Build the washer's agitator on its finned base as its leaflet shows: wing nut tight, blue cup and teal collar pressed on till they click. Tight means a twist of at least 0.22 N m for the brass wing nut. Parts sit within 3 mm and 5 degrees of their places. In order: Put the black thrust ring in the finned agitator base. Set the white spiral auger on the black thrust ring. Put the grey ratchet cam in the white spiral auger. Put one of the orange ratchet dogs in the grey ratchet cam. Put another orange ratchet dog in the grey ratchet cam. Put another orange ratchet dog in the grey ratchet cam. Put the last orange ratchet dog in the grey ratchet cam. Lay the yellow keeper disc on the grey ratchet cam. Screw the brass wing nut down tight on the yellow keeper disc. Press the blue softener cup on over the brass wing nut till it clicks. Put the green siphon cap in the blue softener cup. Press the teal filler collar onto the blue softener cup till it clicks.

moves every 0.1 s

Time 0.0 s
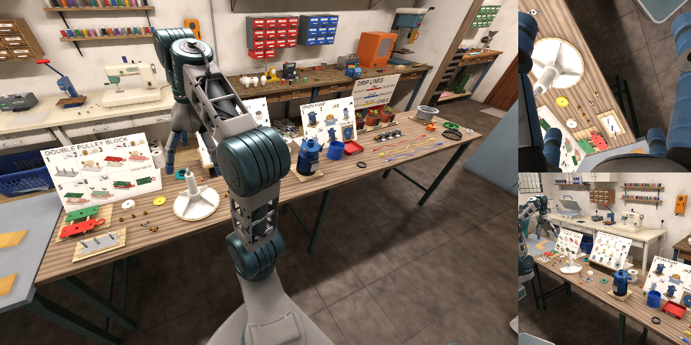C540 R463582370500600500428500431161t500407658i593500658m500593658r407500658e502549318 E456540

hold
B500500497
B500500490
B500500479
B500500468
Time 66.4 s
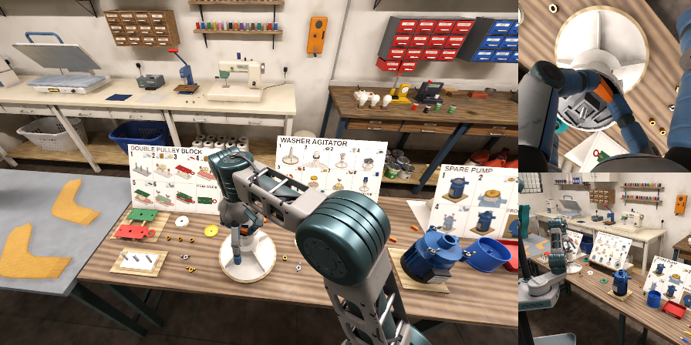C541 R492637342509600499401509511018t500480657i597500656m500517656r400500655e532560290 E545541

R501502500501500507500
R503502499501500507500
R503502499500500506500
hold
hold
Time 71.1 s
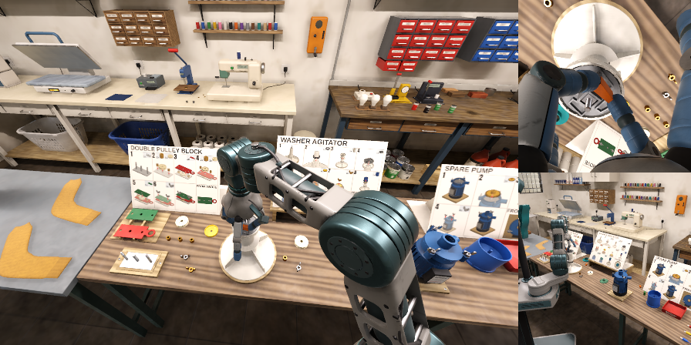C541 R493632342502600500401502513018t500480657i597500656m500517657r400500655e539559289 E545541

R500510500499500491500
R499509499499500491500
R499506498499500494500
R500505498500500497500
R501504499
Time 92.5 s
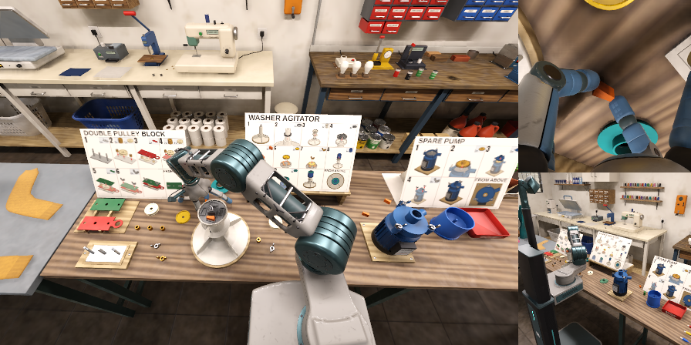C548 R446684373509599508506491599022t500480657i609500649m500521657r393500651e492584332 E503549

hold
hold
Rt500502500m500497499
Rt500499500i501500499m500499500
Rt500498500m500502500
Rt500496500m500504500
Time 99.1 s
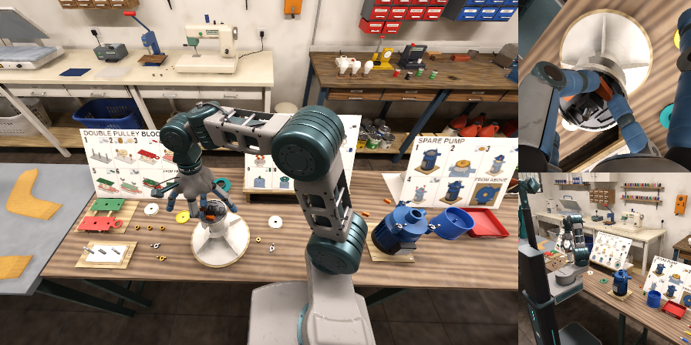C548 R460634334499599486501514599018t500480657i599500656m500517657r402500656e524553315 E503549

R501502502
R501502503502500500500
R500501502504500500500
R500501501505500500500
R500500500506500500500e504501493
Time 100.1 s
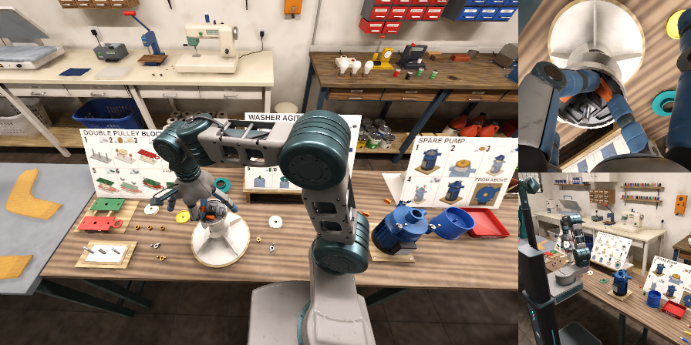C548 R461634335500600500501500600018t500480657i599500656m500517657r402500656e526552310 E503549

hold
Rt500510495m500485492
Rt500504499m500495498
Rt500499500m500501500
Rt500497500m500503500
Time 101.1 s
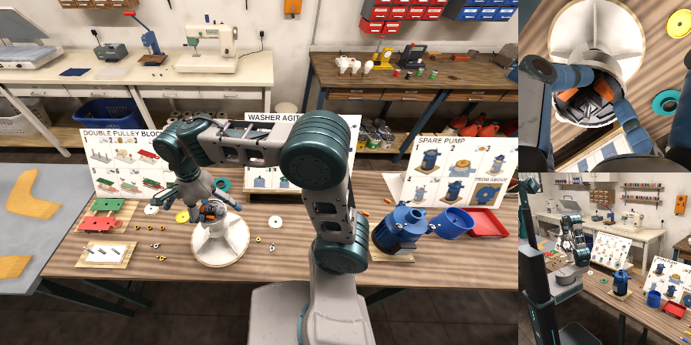C548 R461634335500600500501500600038t500471657i611500648m500528657r387500647e526552310 E503549

Ri511500491m500504501r490500492
Rm500504501
Ri505500495
Ri503500497r499500499
hold
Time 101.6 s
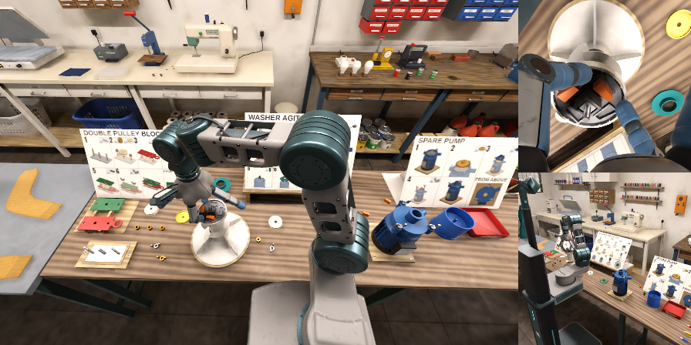C548 R461634335500600500501500600043t500469657i623500639m500531657r377500639e526552310 E503549

hold
R504489501500501500500
R511478502500503500500
R529481504500511500500t500501500m500499500
R546491506500520500500
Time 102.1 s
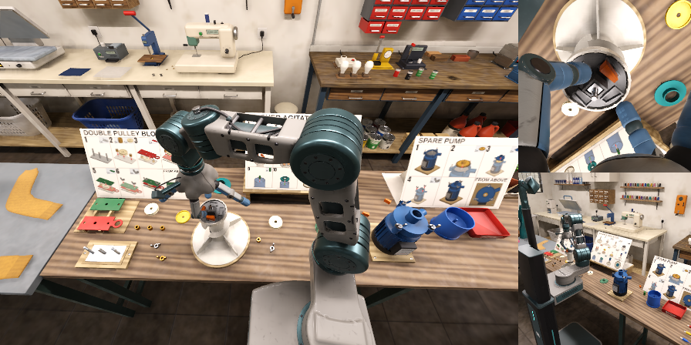C548 R467628335500600500509500600045t500468658i624500638m500532658r377500639e533550309 E503549

R557496507500526500500
R562496506500529500500
R563496506500529500500
R563497507499529500500
R563498507499529499500
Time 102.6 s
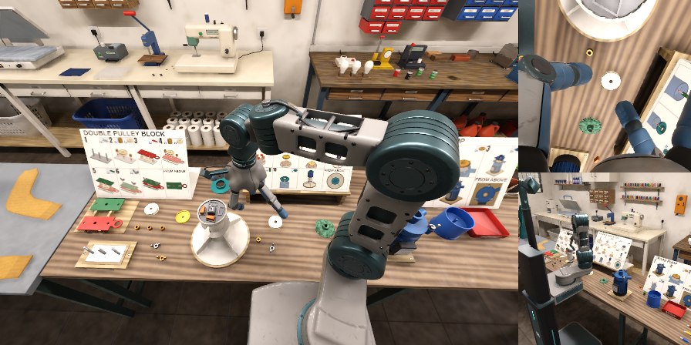C548 R498626339499600500557500582043t500469658i624500638m500531658r377500639e558546300 E503549

R563499507499529499500
R563500508500529499500
R564501509500529499500
R564503509500528499500
R564506509500528499500e520499480
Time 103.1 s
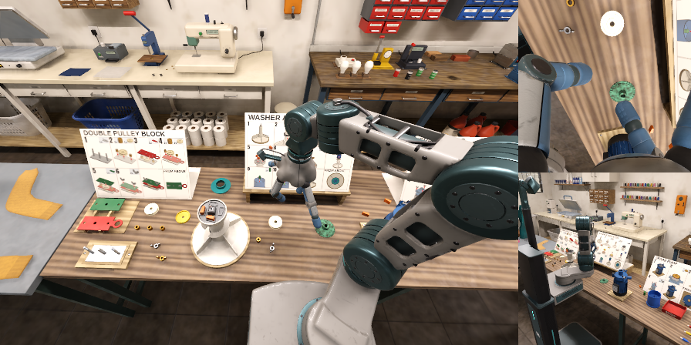C548 R532627344499600500591500542043t500469658i624500638m500531658r377500639e575546287 E503549

R563507510500529500500
R563508510500529500500
R561508511500529499500
R560508512500528499500
R559509513500528499500
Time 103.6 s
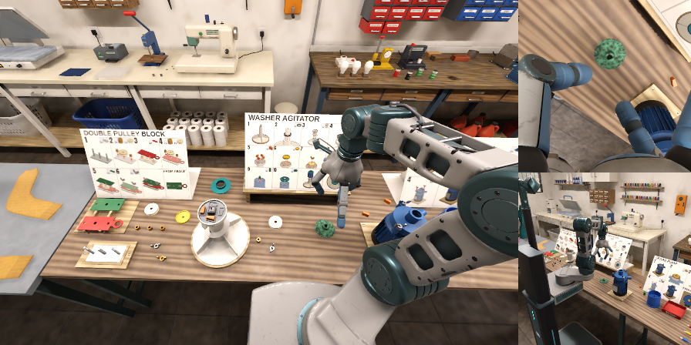C548 R565631349499600500599501490043t500469658i624500638m500531658r377500639e581546282 E503549

R557512515500526499500
R554517520500516499500
R552523525
R549532527
R544540525
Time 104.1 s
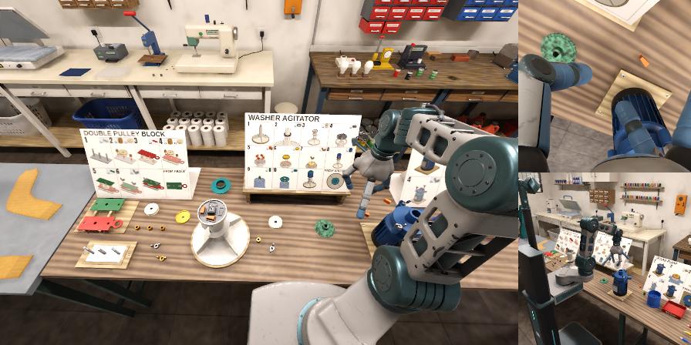C548 R594642360499600499594500465043t500469658i624500638m500531658r376500639e585548295 E503549

R537546517e520515534
R530549508
R524546502
R517540500
R512531499
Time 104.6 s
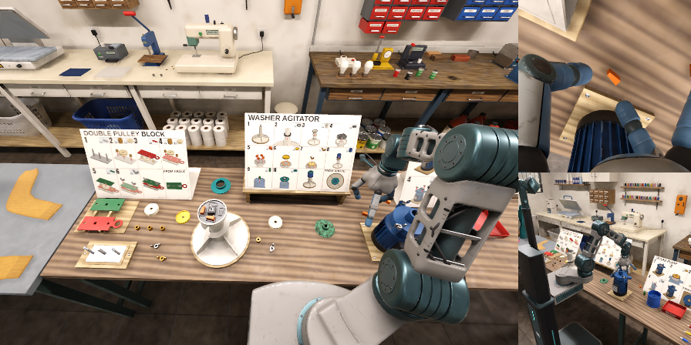C548 R610666364499600499594500465043t500469658i624500638m500531658r376500639e594556310 E503549

R508521499
R503511500
hold
R500500500
hold
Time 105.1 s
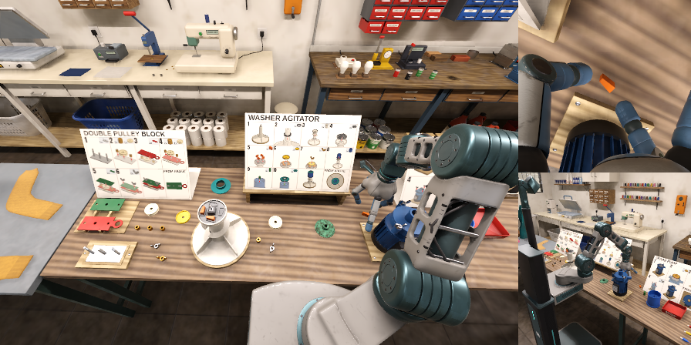C548 R612671364500600500594500466043t500469658i624500638m500531658r376500639e596558313 E503549

R500501500t500501499m500498499
R501506497t500501500m500499500
R503512494500499500500m500499500
R505516493
R505518493500499500500
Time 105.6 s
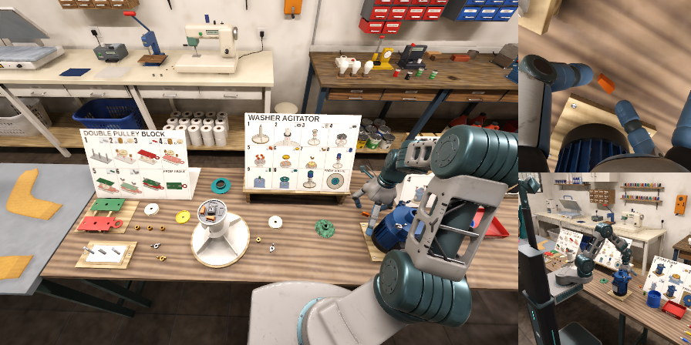C548 R613677362500600500594500467041t500470658i624500638m500530658r376500639e597559314 E503549

R504518494
R502516496
R500512498
R500508499t500505500m500495500
R500504500
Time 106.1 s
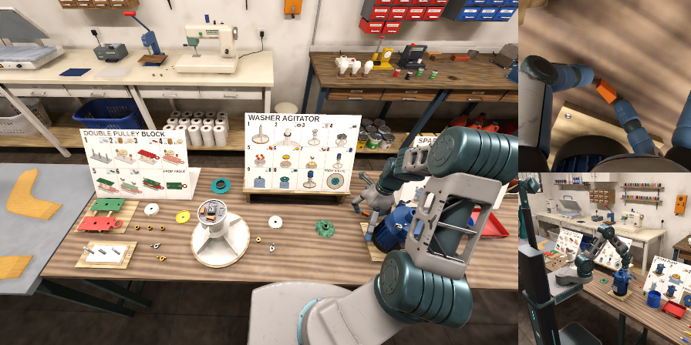C548 R614683360500600500595500467036t500473658i624500638m500528658r376500639e599562317 E503549

Rt500505500m500495500
Rt500505500m500495500
Rt500505500m500495500
Rt500505500m500495500
Rt500505500m500495500
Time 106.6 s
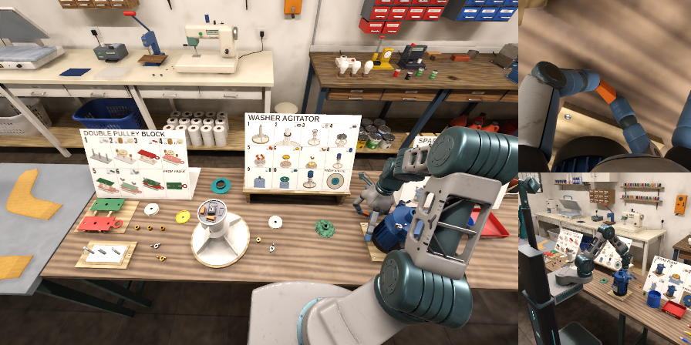C548 R614684360500600500595500467022t500480658i624500638m500521658r376500639e599562317 E503549

Rt500505500m500495500
Rt500503499i499500501m500495498
Rt500503497i495500504m500494496r503500503
Ri493500506r505500504
Rt500503498i493500505r506500505
Ri494500505m500495498r505500504
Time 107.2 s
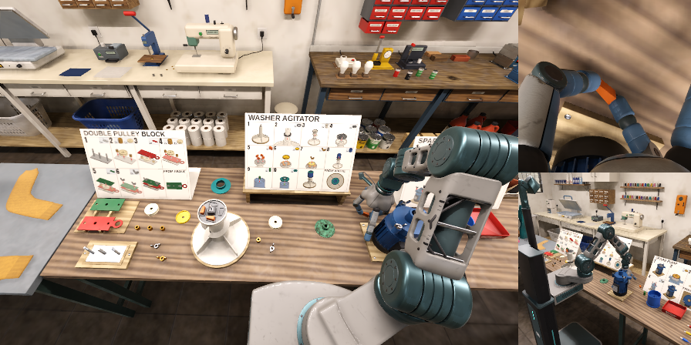C548 R614684360500600500595500467020t500481657i618500643m500520657r381500642e599562317 E503549

Ri494500504r507500505
hold
R500498500t500504498i496500503m500493497r506500504
R498490499t500509496i497500503m500486494r505500503
R495480498t500513493i496500503m500479489r507500504
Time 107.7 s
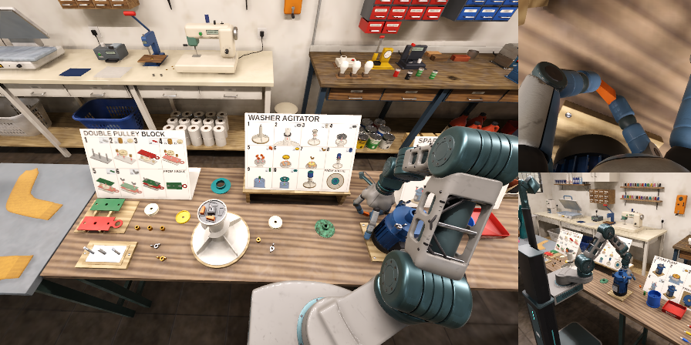C548 R614682360500600500594500467020t500481657i611500648m500520657r389500648e598561316 E503549

R487470494i493500505r507500504
R478464490500499500500r506500504
R469460486i494500503r505500503
R464457483i497500501r506500503
R460458482i498500501r506500503e481484457
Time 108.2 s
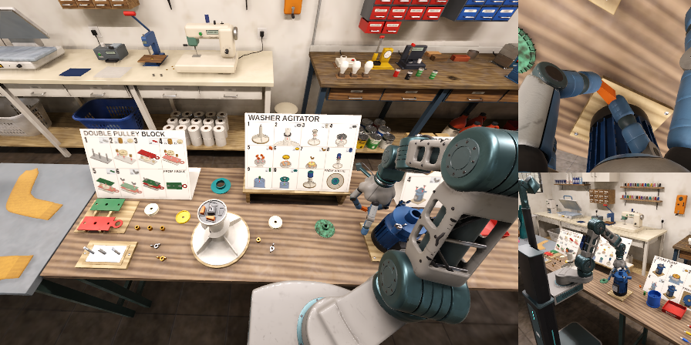C548 R602663354501600501595500468018t500482656i603500653m500519657r397500653e589550300 E503549

R458460482i495500502
R456461482499496501500
R452462485499491501500
R448465488499482501500
R446469492499474500500
